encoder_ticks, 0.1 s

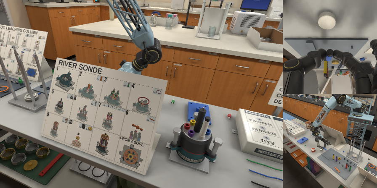R joints 17 62 -24 90 65 66 120, 712 -234 69, 16 58 -80, -95 30 3, 11, tips 0 -19 176, 30 95 176, 0 15 178, -30 95 176. Torso joints 605. Base. Camera 3 -413 480, 86 6 -51, 11 -99 6
2239,2755,1779,3071,2787,2803,3411,11,0,-19,176,30,95,176,0,15,178,-30,95,176,605,0,0,2048

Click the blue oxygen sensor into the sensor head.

2207,2734,1747,3064,2730,2796,3417,0,0,-10,172,30,95,176,0,1,172,-30,96,176,605,0,0,2048
